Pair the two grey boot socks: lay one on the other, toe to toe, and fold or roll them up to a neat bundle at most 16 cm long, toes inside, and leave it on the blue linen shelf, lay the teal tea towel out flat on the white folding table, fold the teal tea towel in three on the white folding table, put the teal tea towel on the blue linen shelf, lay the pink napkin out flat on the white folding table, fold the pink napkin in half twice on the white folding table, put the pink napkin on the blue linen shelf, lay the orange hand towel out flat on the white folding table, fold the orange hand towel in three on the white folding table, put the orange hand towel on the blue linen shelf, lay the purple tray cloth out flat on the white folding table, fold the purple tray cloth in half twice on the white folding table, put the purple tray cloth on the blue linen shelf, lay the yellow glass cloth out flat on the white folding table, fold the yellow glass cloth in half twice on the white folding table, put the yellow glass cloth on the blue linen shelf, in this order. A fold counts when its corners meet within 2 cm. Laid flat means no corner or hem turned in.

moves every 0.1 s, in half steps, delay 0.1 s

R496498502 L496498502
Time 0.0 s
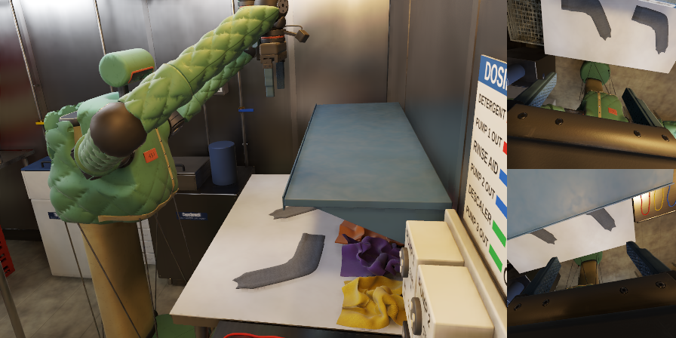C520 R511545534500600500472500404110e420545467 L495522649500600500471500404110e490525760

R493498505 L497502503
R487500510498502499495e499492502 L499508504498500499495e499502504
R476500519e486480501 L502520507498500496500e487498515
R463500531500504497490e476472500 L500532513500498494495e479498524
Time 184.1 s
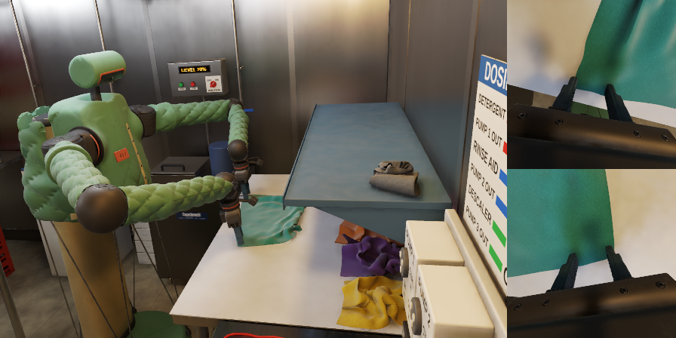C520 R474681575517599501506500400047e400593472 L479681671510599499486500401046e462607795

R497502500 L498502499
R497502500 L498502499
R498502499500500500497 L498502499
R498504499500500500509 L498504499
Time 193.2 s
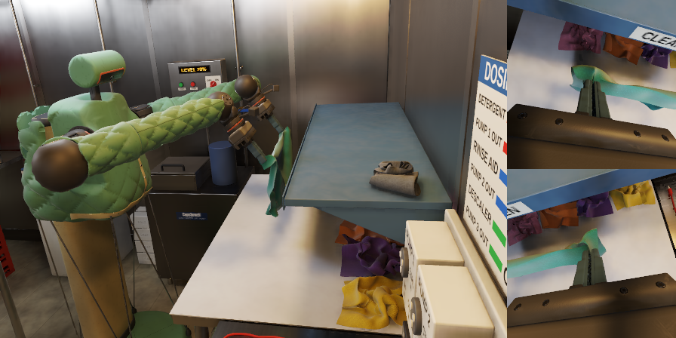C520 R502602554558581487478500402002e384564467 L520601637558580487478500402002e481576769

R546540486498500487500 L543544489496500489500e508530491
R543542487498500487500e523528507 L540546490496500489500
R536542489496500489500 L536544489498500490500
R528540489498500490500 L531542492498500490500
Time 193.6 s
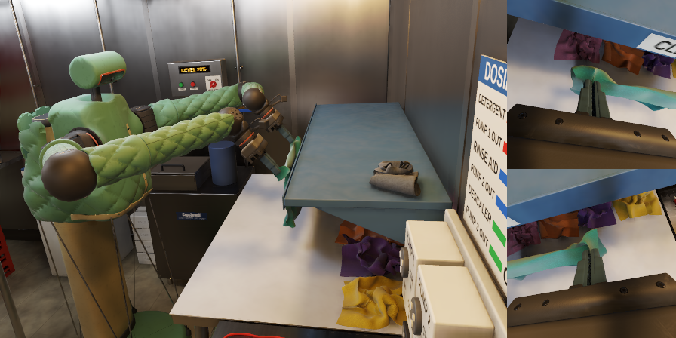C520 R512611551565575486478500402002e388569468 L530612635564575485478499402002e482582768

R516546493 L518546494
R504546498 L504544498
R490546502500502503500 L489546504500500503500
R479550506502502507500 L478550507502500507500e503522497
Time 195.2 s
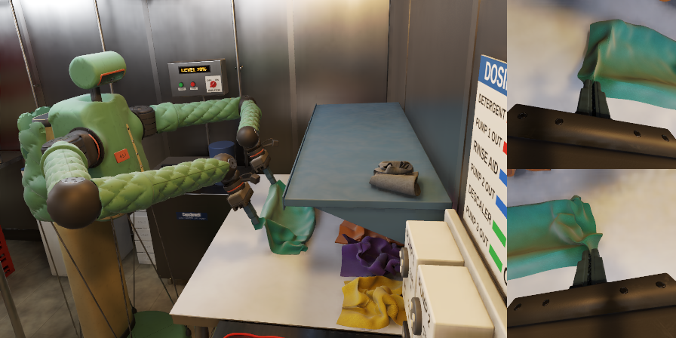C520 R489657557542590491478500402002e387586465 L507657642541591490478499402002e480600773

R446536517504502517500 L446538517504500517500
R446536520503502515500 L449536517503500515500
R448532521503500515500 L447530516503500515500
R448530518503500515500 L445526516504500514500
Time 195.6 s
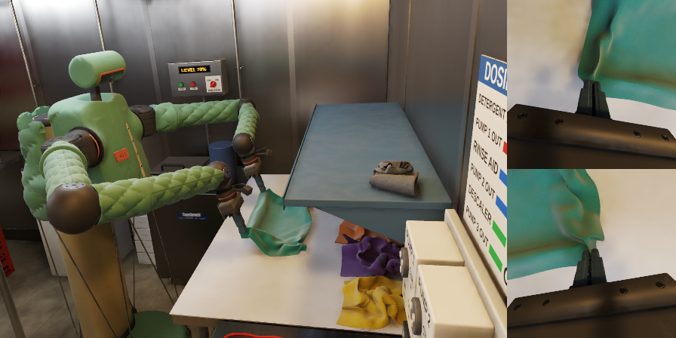C520 R478666561531595493478500402002e387588465 L496666645530595493478499402002e478604775

R445526519504500514500e506510502 L442526516504500514500e498512499
R445524519504500514500 L443524514503500515500
R449522517504500514500 L446520514503500515500
R450522515502500513500 L451520514502500513500
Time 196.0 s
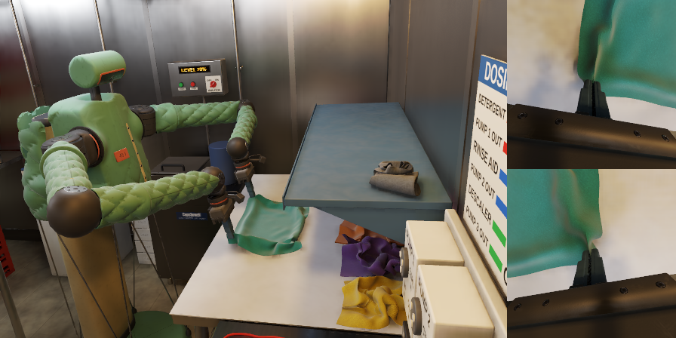C520 R466672565521598496478500402002e387590464 L484672648520598495478499402002e477606777

R458518512502500510500 L458518512502500510500
R465518507501500508500 L462518510502500507500
R474518506500500506500 L472518508502500504500
R481518507502500504500 L478518505502500504500
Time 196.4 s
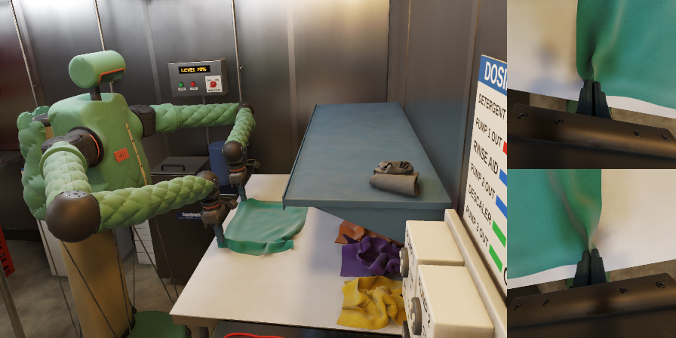C520 R457677567513599497478500402002e386593464 L475676651512599497478499402002e475609778

R488516505 L485514503
R493512502 L490508502
L494504500
hold
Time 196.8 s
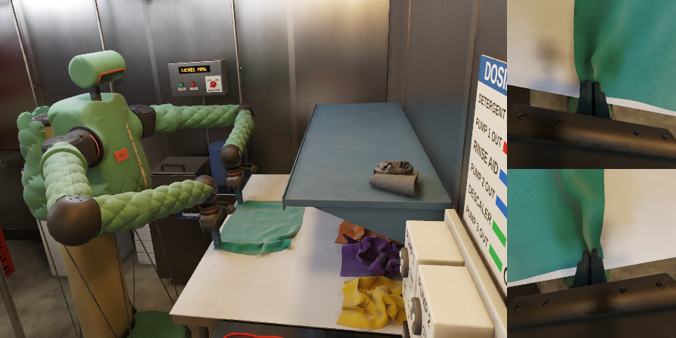C520 R455681568511599498479500402002e386596464 L472680652510599498478500402002e475612778

hold
L499496502
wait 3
R497498500
R497500500 L498500499
hold
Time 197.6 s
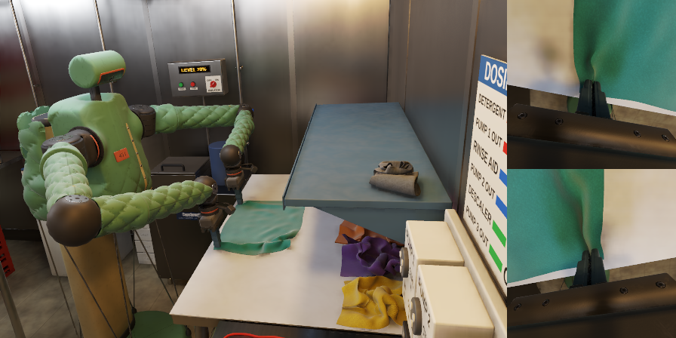C520 R455681568511599498479500402002e386596464 L472680652510599498478500402002e475612778

R499500502 L497500500
R499502502 L499500502
R499500502500500500514 L499502502499500502514
R498500499500500500506 L499500502500500500506
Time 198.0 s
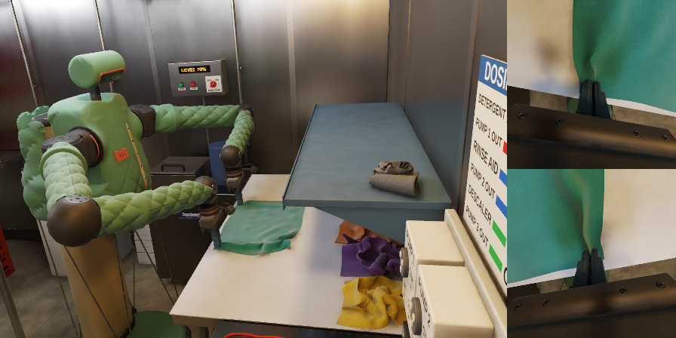C520 R455681568511599498478500402002e386596464 L472681652510599497478500402002e475612778

R497500495499500502506 L499498504500500500504
R495498493 L499498507
R495500493500500500505 L499500507500500500514
R497500495 L499500507
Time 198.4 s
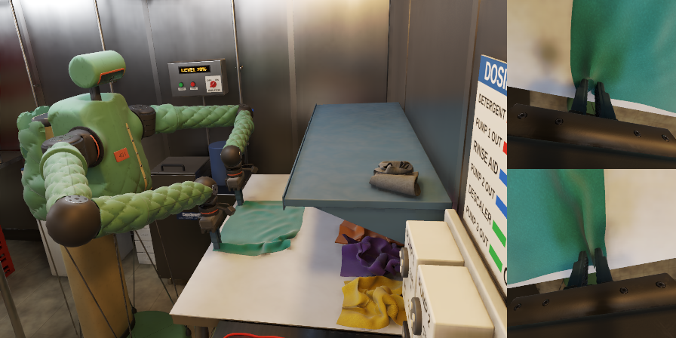C520 R455682567510599497479500402020e385596464 L472681653510599497478499402020e474612779

R497498495500500500507 L499500507500500500506
R497498492 L501500508
R497498492500500500507 L501498508500500500507
R497500495 L501496508
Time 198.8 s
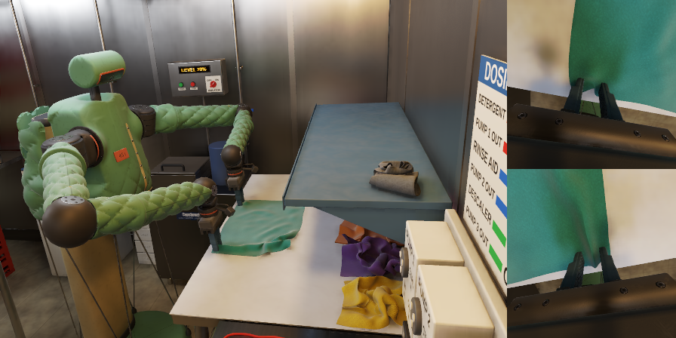C520 R454682565510599498478500402034e384596463 L473681654510599497478499402033e473612780

R497500495500500500506 L499498507500500500507
R495500493 L499500507
R495498493500500500507 L499500507500500500507
R495498493 L499500507
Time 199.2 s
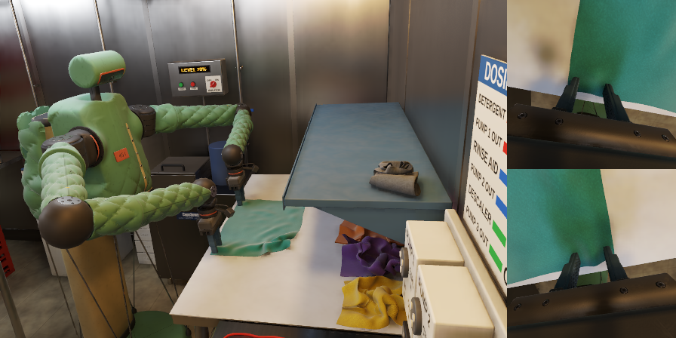C520 R454682564510599498479500402047e382596462 L473681656510599497478499402047e472612782

R498498493 L499500507
R498500496 L499500507
hold
hold
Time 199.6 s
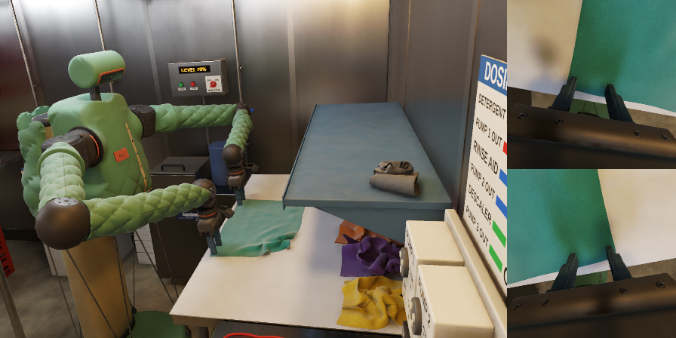C520 R454682563510599498479500402047e381596462 L473681657510599497478499402047e471611783

R498498499 L499498502
R498484499 L500486500
R501468498 L503468500
R503454500 L503452500
R506448500 L506446500
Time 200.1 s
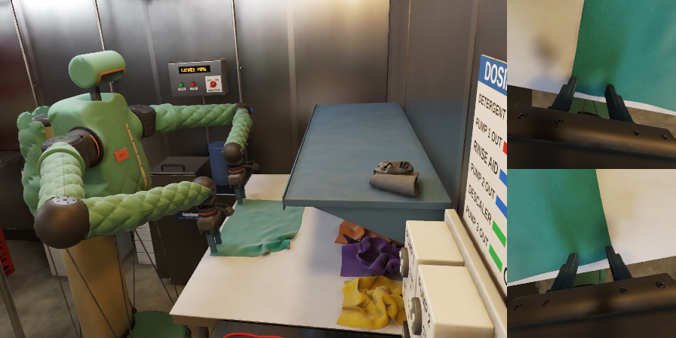C520 R454679563510599498479500402047e380595462 L474678657510600497478499402047e471610784

R515452497 L514450496
R528458495500500497500 L523456491500500497500
R544462495 L537460481
R555462497500500497500e534480516 L546462474500500497500e523480470
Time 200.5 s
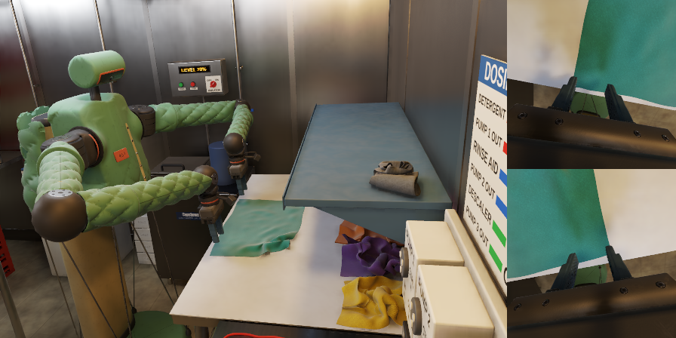C520 R458669562511599498479500402047e380591462 L477668656510599497478499402047e472606783

R569458499498502496500 L558462468500500494500
R575456501498500493500 L564462465500500494500
R580460502 L568462463500500494500
R584460500500500494500e550484527 L571460460499500492500
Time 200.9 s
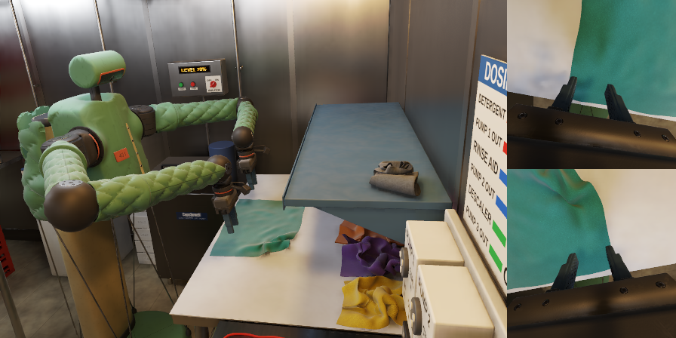C520 R472661562514599497478500402047e387586465 L489661649513599497478500402047e477602777

R581466498498500493500 L564466462499500492500e527486460
R576468497498500493500 L560470464498500493500
R567474499500500494500 L553472469498500493500
R557480501500502494500 L546478474
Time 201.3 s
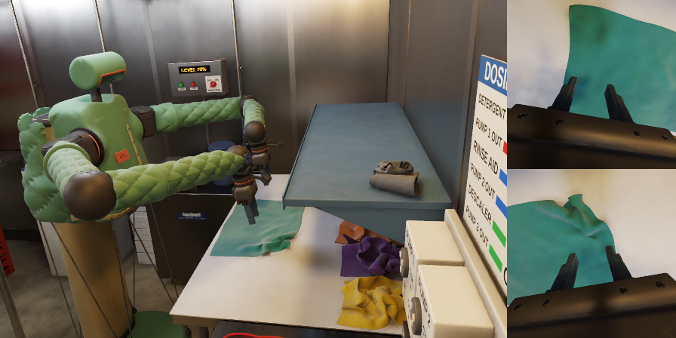C520 R490654561517598496479500402047e396582470 L504654641518598496478500402047e482599769

R539486504498500496500 L532482480500500497500
R525488505 L519486487500500497500
R510492503 L507492495
hold
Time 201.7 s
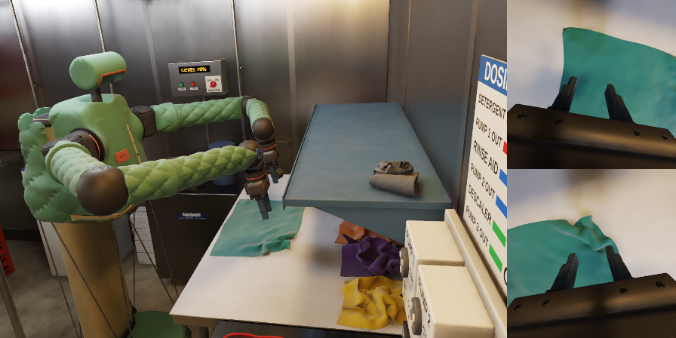C520 R500651562519598496478500402047e401582473 L512650637520598496478501402047e485598764

hold
R498498499 L499498502498502499500
R500500500 L500500503498506499500
R502502501498502499500 L502502504500510500500
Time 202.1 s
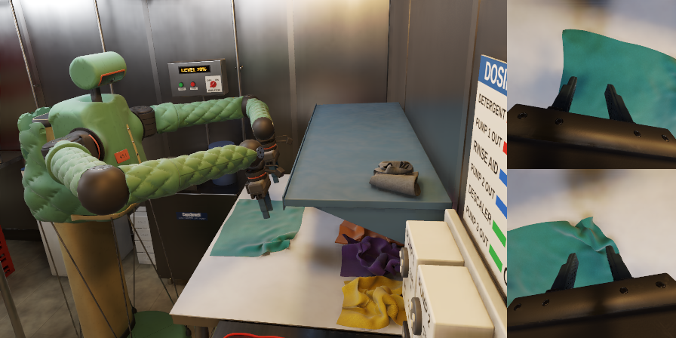C520 R501651562520598496478500402047e402582474 L513650637521598496478500403047e484598764

R503504500 L503504505500514500500
R503506500 L506506508500518500500e499500502
R504506498501502498500e510504506 L508506509500522500500
R506506500500502497500 L509506511500526500500
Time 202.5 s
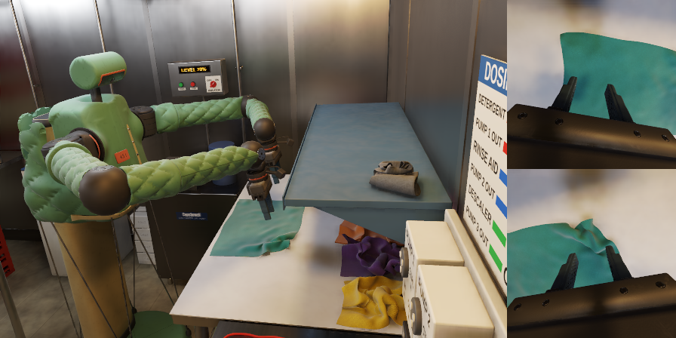C520 R502652562520598495478499403047e402582474 L514652638520598493468500405047e483598766

R506506500 L511508512502528501500
R506512500500502497500 L512512513502530501500
R508512497500502497504 L512512513500532500500
R508514499500502497500 L511514515500534500500
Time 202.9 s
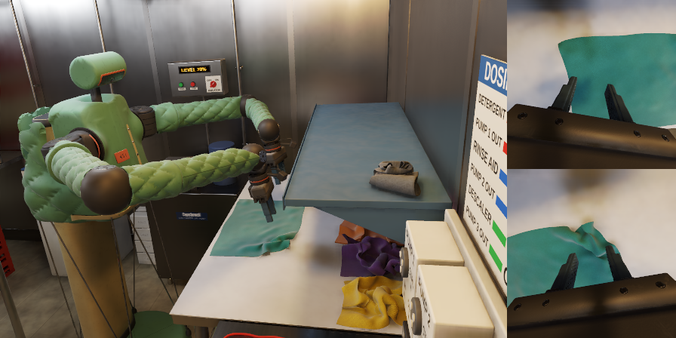C520 R503654561522597494476500403047e403582474 L517654640518598490449500414047e482598769

R510512501 L513514516500534500500
R510514501500502497500 L515516516500536500500
R510514501 L515516516500536500500
R510514501500502497500 L514516514502536501500
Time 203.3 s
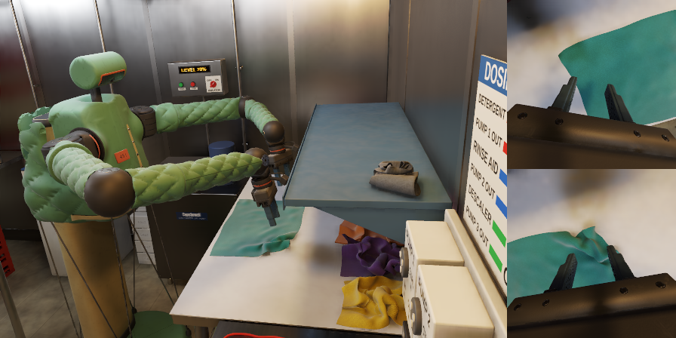C520 R506658561523597494475500403051e405584475 L520658644514598486428500431047e479601773

R511512499500502497503 L514516514502536501500e499506502
R510512498500502497500 L514516514500534500500
R508512499500502497500 L512514513501532498500
R508514499498502499496 L512514513501530498500
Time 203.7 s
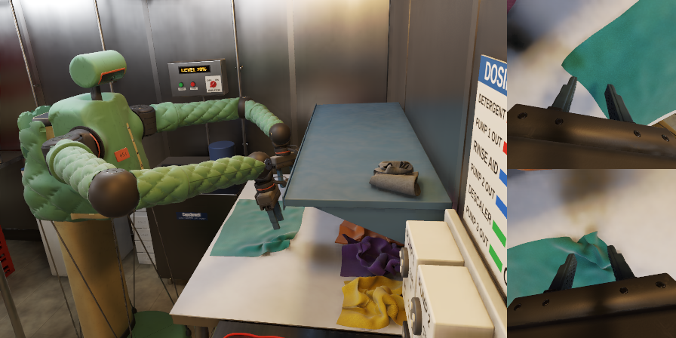C520 R509661561525597493473500404054e407585476 L524662647509598483412500452047e478601776

R508508499498502499500 L511508509500528500500
R506508500500502497500 L511506509502526501500
R506508500500502497500 L508506509502524501500
R504504498 L505506507500520500500
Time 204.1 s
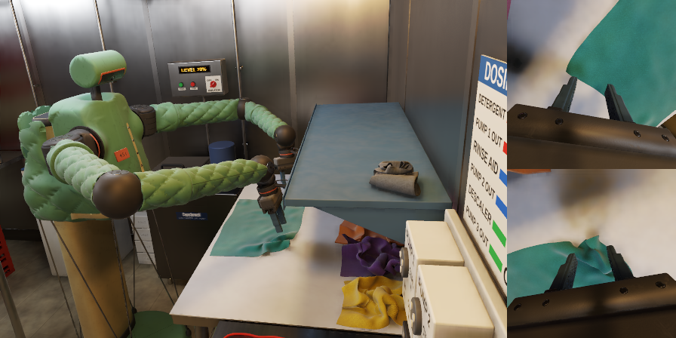C520 R511664562526596492472500404050e408587477 L527665650505598482404500473047e477603777

R501502498 L505504507501516498500
R500502497 L503502505501510498500
R498500499 L502502501500506500500
hold
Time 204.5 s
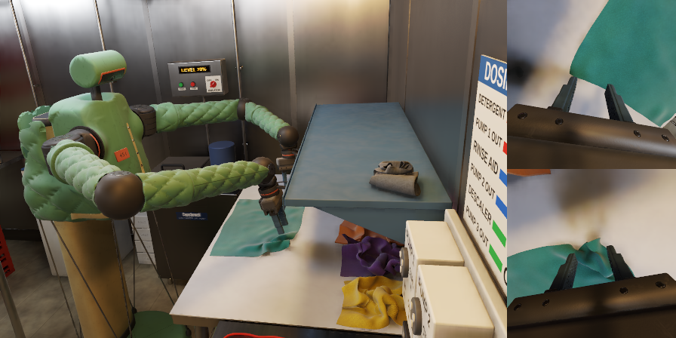C520 R512666561526596492471500404050e409588478 L528667651503598482401500485047e477604777

R497498500
hold
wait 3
R497498497 L497496497
hold
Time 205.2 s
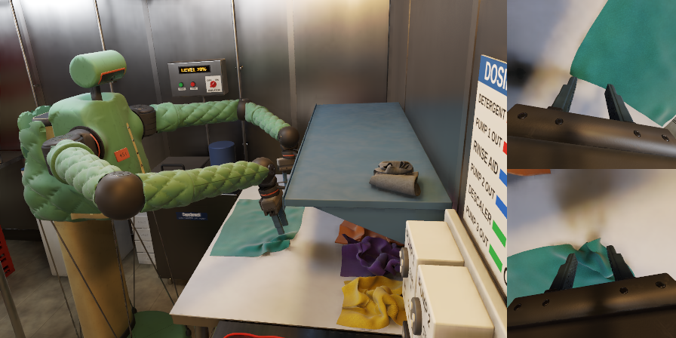C520 R512666561526596492471500404050e409588478 L529667651503598482401500486047e477604777

L497496497
hold
R498496499
hold
R498500499 L498500499
R498506499 L498504496
